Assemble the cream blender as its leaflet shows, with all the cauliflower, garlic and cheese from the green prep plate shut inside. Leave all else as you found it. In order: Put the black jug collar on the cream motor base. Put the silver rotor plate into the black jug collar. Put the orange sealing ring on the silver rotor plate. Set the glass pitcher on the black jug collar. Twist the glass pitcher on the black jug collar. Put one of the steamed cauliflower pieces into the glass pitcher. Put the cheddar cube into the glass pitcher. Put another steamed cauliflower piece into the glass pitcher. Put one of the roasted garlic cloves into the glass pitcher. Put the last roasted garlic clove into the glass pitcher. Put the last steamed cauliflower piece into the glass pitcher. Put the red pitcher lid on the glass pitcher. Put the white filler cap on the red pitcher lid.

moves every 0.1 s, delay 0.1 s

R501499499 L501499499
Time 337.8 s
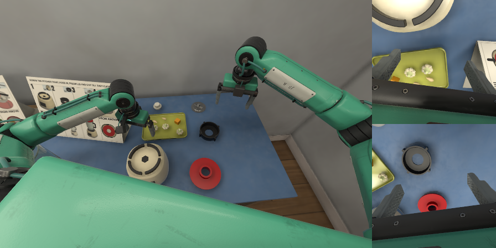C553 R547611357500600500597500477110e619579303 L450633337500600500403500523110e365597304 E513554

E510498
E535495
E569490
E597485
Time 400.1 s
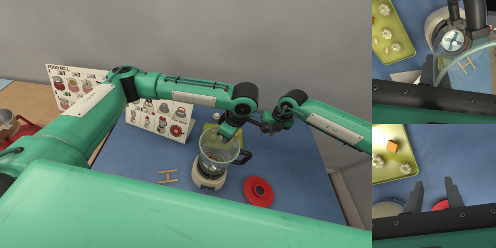C554 R595650345500600500597500476036e648582269 L538625321497600496432495427004e451578348 E512554

L502499493498511500500
L502498493498511500500
L503499493498512501500
L503499493498512501500
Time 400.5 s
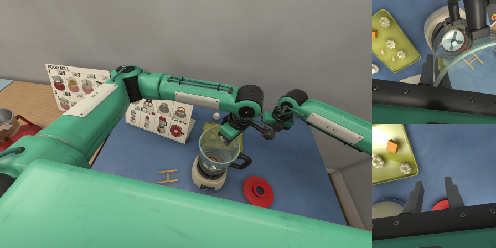C554 R595650345500600500597500476036e648582269 L540625318496600497419495442004e454578347 E512554

L502498493498512500500
L501498493498511500500
L501499493498511501500
L501499493498511501500
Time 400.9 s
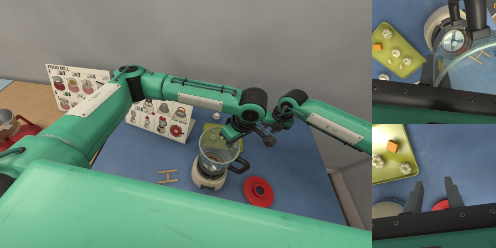C554 R595650345500600500597500476036e648582269 L541625316496600497411495454004e456577347 E512554

hold
L499499497498502501500
hold
hold
L499499498498501501500
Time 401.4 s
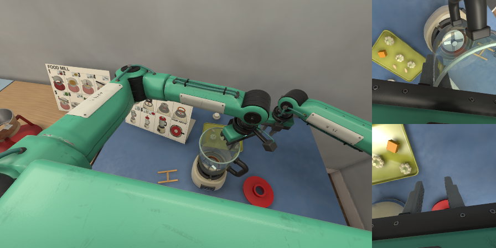C554 R595650345500600500597500476036e648582269 L542626315496600498408495462004e457577347 E512554

L500499495498506501500
L500498492498511500500
L500498491498514500500
L500499491498514501500
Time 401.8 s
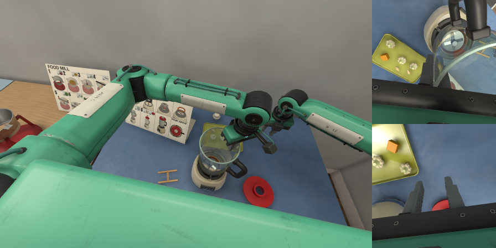C554 R595650345500600500597500476036e648582269 L543626313496600498403495475004e458577347 E512554

L500499490498514501500
L499499491498513501500
L499499491498513501500
L499499491498513501500
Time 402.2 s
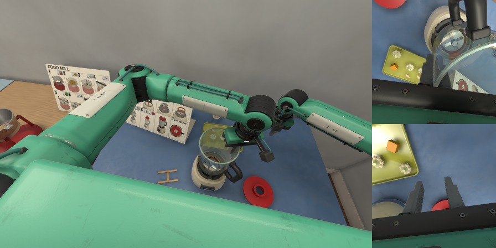C554 R595650345500600500597500476036e648582269 L543626310495600499400495492004e460576346 E512554

L498499490498514501500
L498499491498513501500
L498499491498513501500
L497499491498513501500
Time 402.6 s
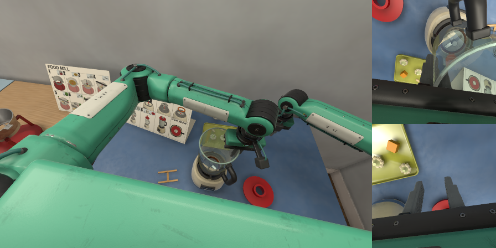C554 R595650345500600500597500476036e648582269 L543626307495600500401495513004e462576346 E512554

L497499490498514501500
L497499491498513501500
L496499491498513501500
L495499490498514501500
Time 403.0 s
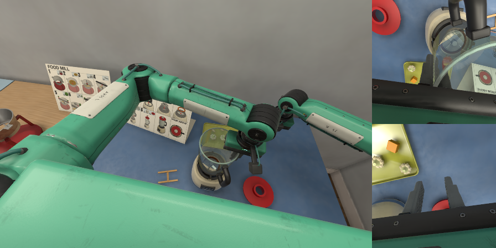C554 R595650345500600500597500476036e648582269 L542626304495600501406495535004e463575346 E512554

L495498491498514501500
L495499491499513501500
L495499491499513501500
L494498492498513501500
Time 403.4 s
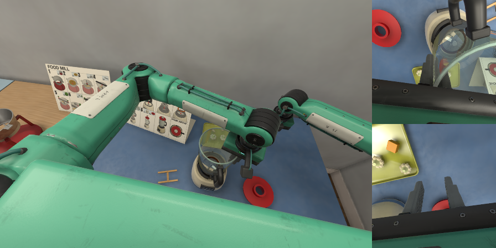C554 R595650345500600500597500476036e648582269 L541626300496600502416495554004e463574346 E512554

L494499492499513501500
L494499492499513501500
L493499493499513501500
L492499493499513501500
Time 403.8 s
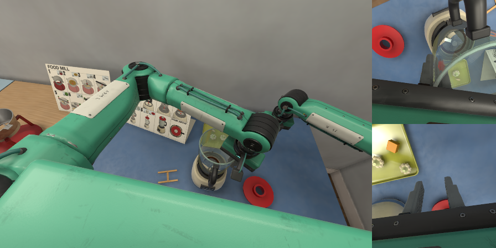C554 R595650345500600500597500476036e648582269 L539626298496600503428495570004e463574346 E512554

L492499493499513501500
L492499494499513501500
L492499494499513501500
L491499494499513501500
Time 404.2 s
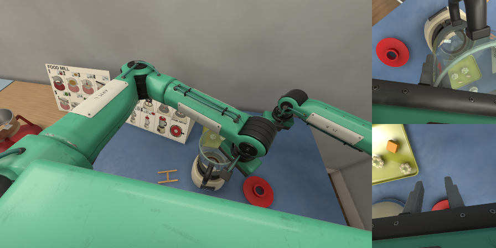C554 R595650345500600500597500476036e648582269 L536626296497600503444495583004e462573347 E512554

L491499494499513501500
L491499495499512501500
L490499495499513500500
L490499495499513501500
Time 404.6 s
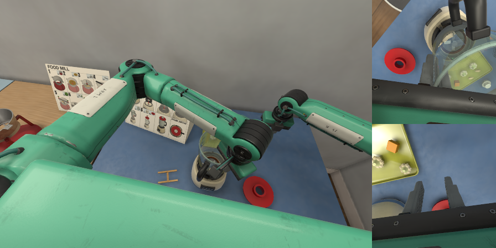C554 R595650345500600500597500476036e648582269 L533626294498600504463495593004e460572347 E512554

L490499496499513501500
L490499496499513501500
L491499497499512501500
L491499497499512501500
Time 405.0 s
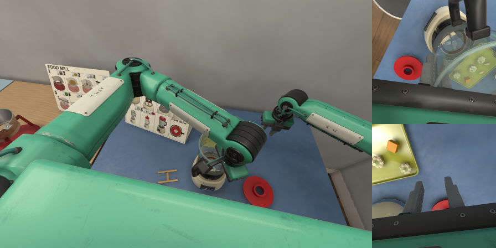C554 R595650345500600500597500476036e648582269 L530626293499600504482495598004e458571348 E512554

L490499497499513501500
L490499497499513500500
L490499498499513500500
L490499498499513501500
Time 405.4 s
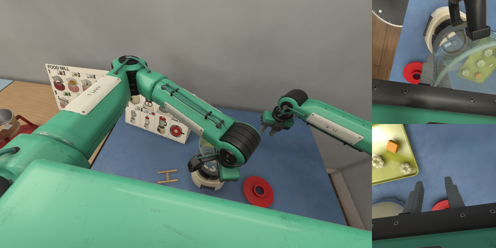C554 R595650345500600500597500476036e648582269 L527626293500600505500495600004e455570348 E512554

L490499499499512501500
L490499499499513501500
L490499499499513501500
L490499500499513501500
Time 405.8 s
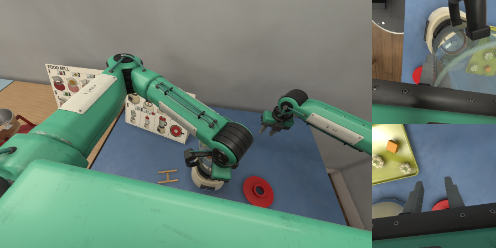C554 R595650345500600500597500476036e648582269 L524626293501600505520495598004e452569349 E512554

L490499500498513501500
L490499500499513501500
L490499501499513501500
L490499501498513501500
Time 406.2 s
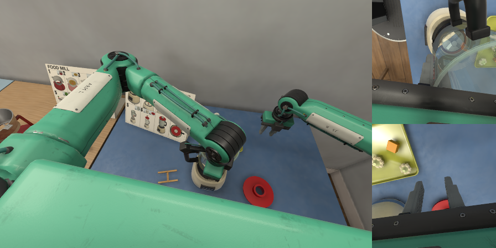C554 R595650345500600500597500476036e648582269 L521626294502600505539495592004e447567350 E512554

L490499501499513501500
L490499502499513501500
L491499502498513501500
L491499502499513501500
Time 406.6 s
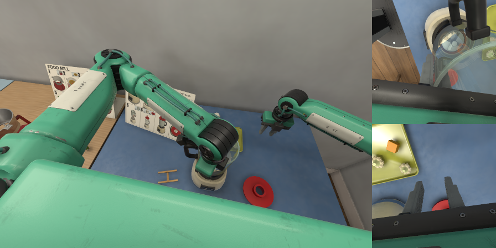C554 R595650345500600500597500476036e648582269 L518626296503600504557495582004e443566350 E512554

L491499503499513501500
L492499503499513501500
L492500503499513501500
L492499504499514501500
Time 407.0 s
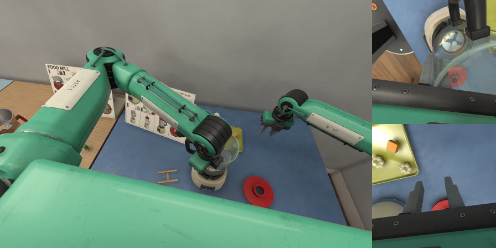C554 R595650345500600500597500476036e648582269 L516626298504600504572495569004e439565350 E512554

L492499504499514501500
L493499504499512501500
L494499502499507501500
hold
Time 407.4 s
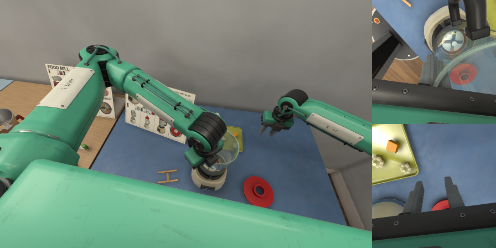C554 R595650345500600500597500476036e648582269 L514626300505600503584495554004e435564350 E512554

L497499498
hold
L497499499499501502500
L496499501499505501500
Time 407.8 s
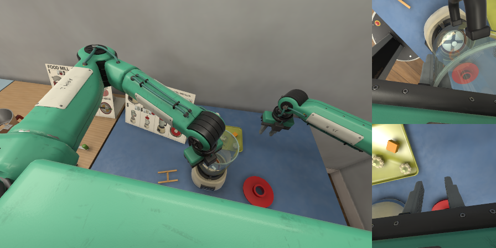C554 R595650345500600500597500476036e648582269 L514626301505600503585495553004e435563350 E512554

L494499503499509501500
L494499504499511501500
L494499505499512501500
L495499505499512501500
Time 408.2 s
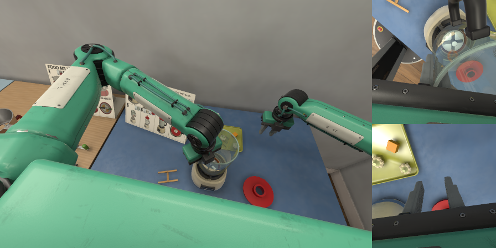C554 R595650345500600500597500476036e648582269 L513626302505600502591495542004e432562350 E512554

L496500504499511501500
L496499504499511501500
L496499505499512501500
L496499505499512501500
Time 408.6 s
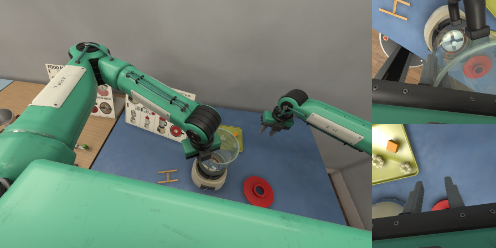C554 R595650345500600500597500476036e648582269 L512626305505600501597495523004e429561350 E512554

L496499505499512501500
L496499505499512501500
L497499506499512501500
L497499506498512501500
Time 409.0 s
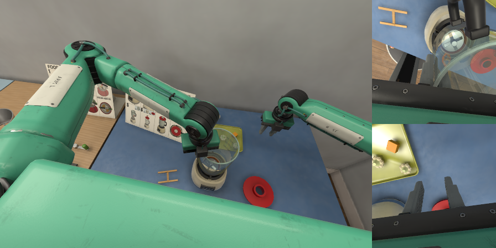C554 R595650345500600500597500476036e648582269 L512626308505600500600495508004e427560350 E512554

L497499505499511501500
L497499504499511501500
L498499505499512501500
L498499505499512501500
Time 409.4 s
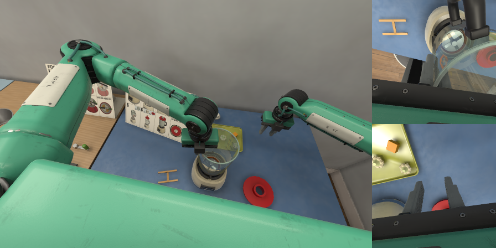C554 R595650345500600500597500476036e648582269 L512626311505600499599495488004e425560350 E512554

L498499505498512501500
L498499505498512501500
L499499505499512501500
L499499505499512501500
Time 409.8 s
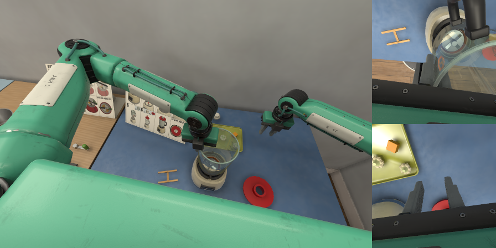C554 R595650345500600500597500476036e648582269 L512626313505600498596495474004e425559350 E512554

L499499505499512501500
L499499505499512501500
L500499505499512501500
L500499504499512501500
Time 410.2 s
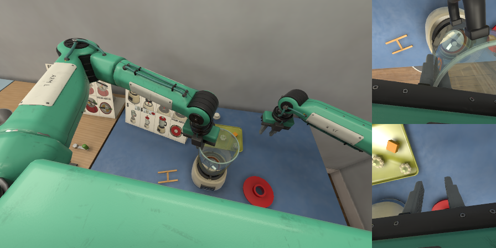C554 R595650345500600500597500476036e648582269 L513626316505600497590495457004e425559350 E512554

L500499504499511501500
L501500504498512501500
L501500504498512501500
L501499504499512501500
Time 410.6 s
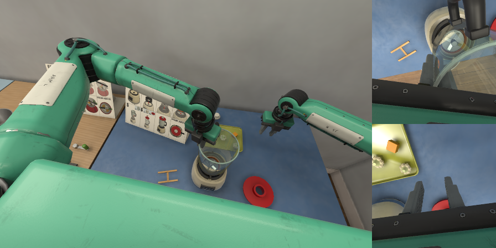C554 R596650345500600500597500476036e648582269 L515626318504600496580494441004e425559350 E512554

L502499504499512501500
L502499504499512501500
L502499504499512500500
L502499504499512500500
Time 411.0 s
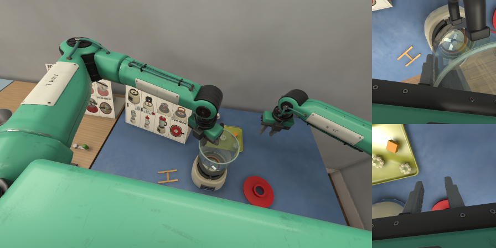C554 R595650345500600500597500476036e648582269 L516626320503600495570495429004e427559350 E512554

L502499503499512500500
L503499503499512500500
L503499503499512500500
L503499503499512500500
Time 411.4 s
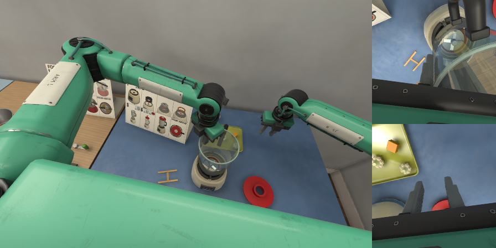C554 R595650345500600500597500476036e648582269 L518626322502600494557494418004e429559350 E512554

L503499502499512500500
L504499502499512500500
L504499502499512500500
L504499502499512500500
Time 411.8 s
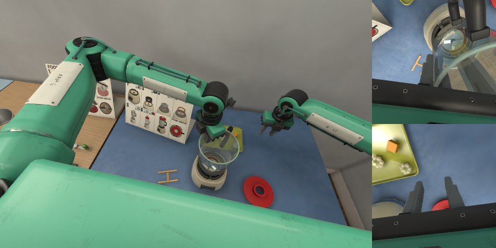C554 R595650345500600500597500476036e648582269 L521627323501600494540494408004e431559350 E512554

L504499501499512500500
L504499501499512500500
L504499501499512500500
L504499501499512500500
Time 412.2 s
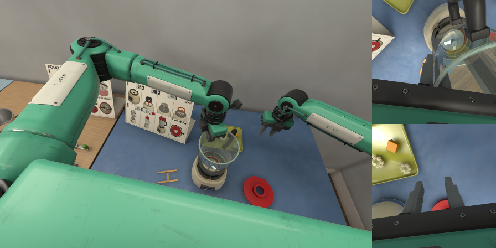C554 R595650345500600500597500476036e648582269 L524627324500600494523494403004e434559351 E512554

L504499500499512500500
L504499500499512500500
L504499500499512500500
L504499499498512500500
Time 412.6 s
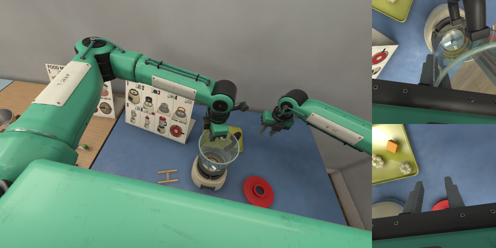C554 R595650345500600500597500476036e648582269 L526627325499600494506494400004e437559351 E512554

L504499499498512500500
L504499498498512500500
L505499498498512500500
L504499498498511500500
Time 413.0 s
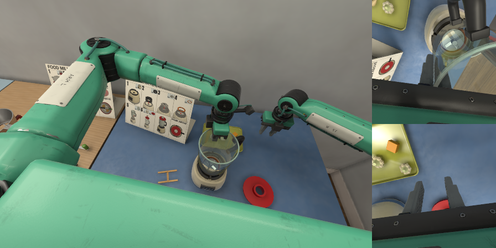C554 R595650345500600500597500476036e648582269 L528627324498600494491494401004e440559351 E512554

L502499498498507500500
hold
hold
L498496499499500501500
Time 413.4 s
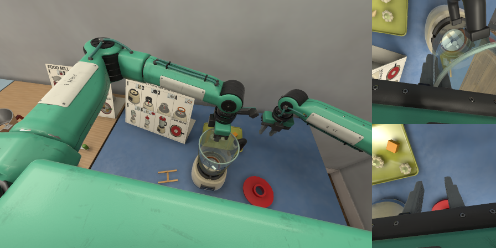C554 R595650345500600500597500476036e648582269 L530627324498600494483494402004e442559351 E512554

hold
hold
hold
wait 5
L498499499500500500523
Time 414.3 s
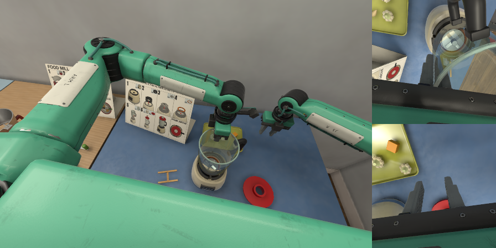C554 R595650345500600500597500476036e648582269 L530627324498600495483495402004e442559351 E512554

hold
hold
L499500499
hold
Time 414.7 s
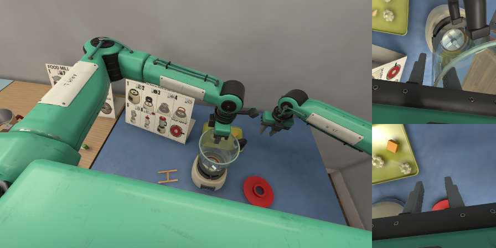C554 R596650345500600500597500476036e648582269 L530627324498600495483495402027e442559351 E512554

hold
hold
L494500499500493499500
L490501499500485499500
L488500500500481500500
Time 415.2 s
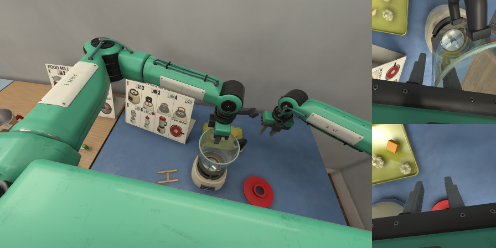C554 R595650345500600500597500476036e648582269 L528627324499600495494494400027e439560351 E512554

L488499500500480500500
L489499499500480500500
L489500497500481500500
L488500496500481500500
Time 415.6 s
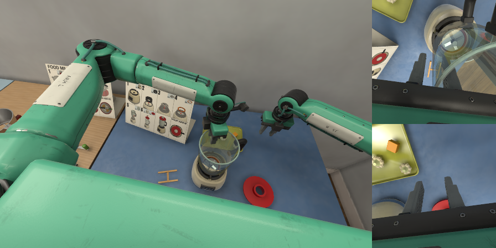C554 R596650345500600500597500476036e648582269 L524627324500600494523494403027e434561351 E512554

L488500496499480500500
L488499495499480500500e489499499
L489499494500481500500
L490499494500481500500
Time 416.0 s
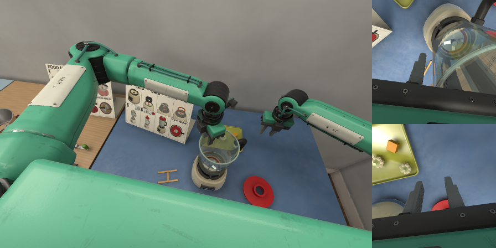C554 R596650345500600500597500476036e648582269 L519627323502600494550494413027e429561350 E512554

L490499493500481500500
L490499492500481500500
L491500491500480500500
L492500491500480500500
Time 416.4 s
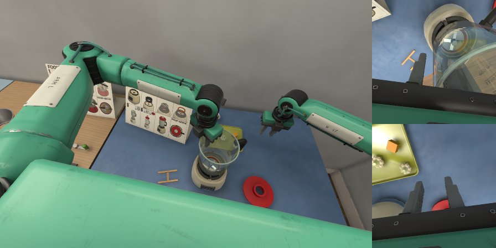C554 R596650345500600500597500476036e648582269 L516627320504600495573494432027e426562350 E512554

L492499491500481500500
L493499491500481500500
L494499490500481500500
L495500490500481500500
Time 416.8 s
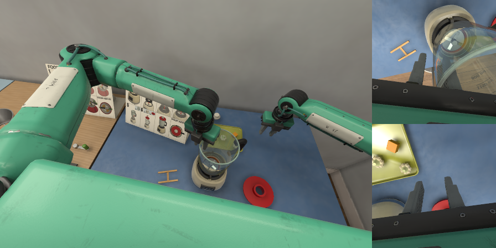C554 R596650345500600500597500476036e648582269 L513627316505600496589494455027e424563349 E512554

L495500489499481500500e498500500
L495500488499480501500e501501500
L496499488500480501500
L498499488500481500500
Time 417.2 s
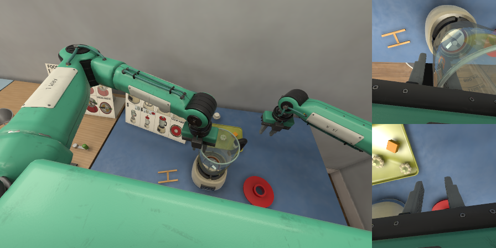C554 R596650345500600500597500476036e648582269 L512627312505600497598494479027e424564349 E512554

L499499489500481500500
L499499489500481500500
L500499488500480500500
L500499488500481500500
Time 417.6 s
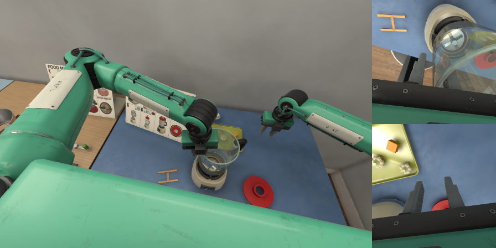C554 R596650345500600500597500476036e648582269 L512627308506600498600494508027e426566350 E512554

L501499489500481500500
L501500489500481500500
L502500489500480500500
L503499489500480500500
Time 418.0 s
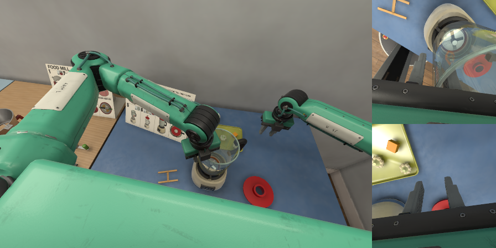C554 R596650345500600500597500476036e648582269 L513627303506600500592494539027e430569350 E512554

L504499490500481500500
L505499490500481500500
L505500491500481500500
L506499491499480500500
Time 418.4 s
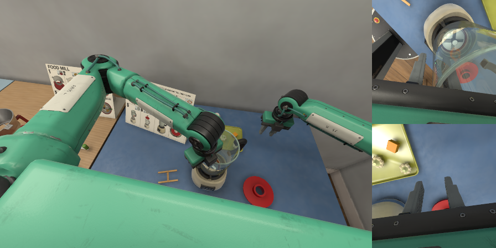C554 R596650345500600500597500476036e648582269 L515627299506600502579494561027e436571350 E512554

L506499493499482500500
L503499496500489500500
hold
hold
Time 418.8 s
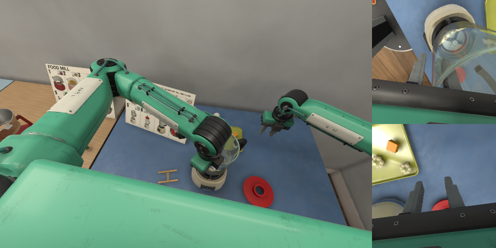C554 R596650345500600500597500476036e648582269 L517627297505600502564495576027e439573349 E512554

hold
L499500498500500500473
L500500498
hold
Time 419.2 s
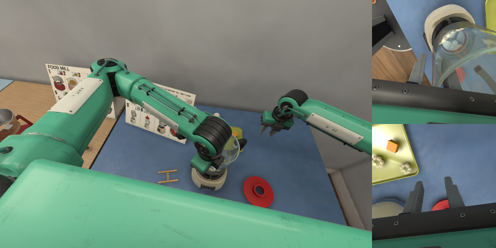C554 R596650345500600500597500476036e648582269 L518627297505600502564495576005e440573349 E512554

hold
hold
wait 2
L498500499501501499500
L497500500501504499500
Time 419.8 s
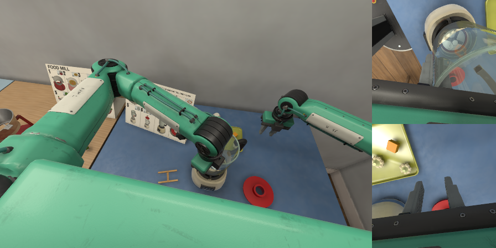C554 R596650345500600500597500476036e648582269 L517627297505600502565495576005e440573349 E512554

L497500501500506499500
L496500501500506499500
L496501501501506499500
L496500501500506499500
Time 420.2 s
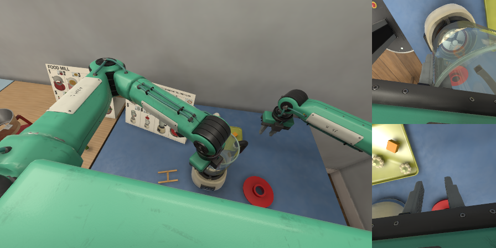C554 R596650345500600500597500476036e648582269 L517627298505600502572495569005e438573349 E512554

L496500502500506500500
L497500501501506500500
L496501501501506499500
L496500502500506499500
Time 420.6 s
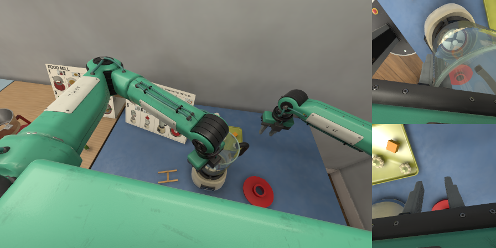C554 R596650345500600500597500476036e648582269 L516627299505600501577495564005e436572350 E512554

L496500502500506500500
L497500502501506500500
L497501502501506499500
L496500502500506499500
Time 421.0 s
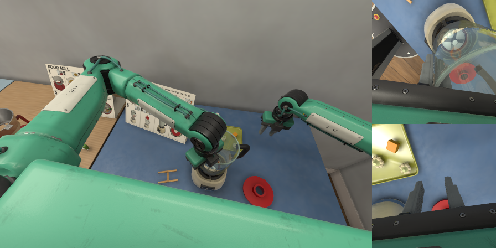C554 R596650345500600500597500476036e648582270 L515627300505600501582495556005e434571350 E512554

L496500502500506500500
L496500502501507500500
L496501503501507500500
L497500502500506500500
